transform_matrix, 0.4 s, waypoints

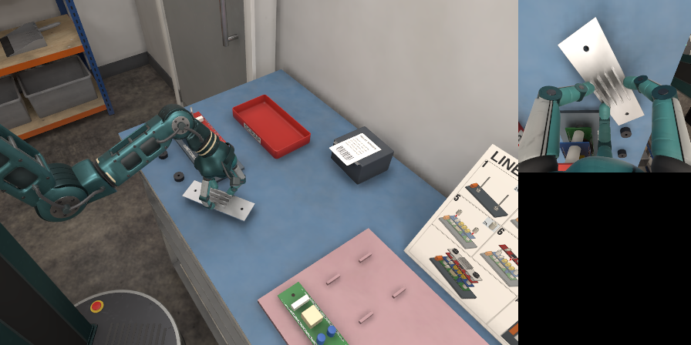R 435 222 38, 0 -4 -100, -100 -9 0, 45, tips 0 -26 150, 36 21 153, -22 13 150. Base. Camera 556 -391 790, -2 67 -74, 100 2 -1
matrix: 0.086 -0.996 0.004 0.435 -0.996 -0.086 -0.035 0.222 0.035 -0.001 -0.999 0.038; gripper: 0.045; thumb: 0.000 -0.026 0.150; index: 0.036 0.021 0.153; middle: -0.022 0.013 0.150
base: 0.000 0.000 0.000

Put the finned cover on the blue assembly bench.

matrix: 0.084 -0.996 0.002 0.435 -0.996 -0.084 -0.035 0.221 0.035 0.001 -0.999 0.037; gripper: 0.050; thumb: 0.000 -0.040 0.152; index: 0.033 0.019 0.151; middle: -0.033 0.019 0.152
base: 0.000 0.000 0.001
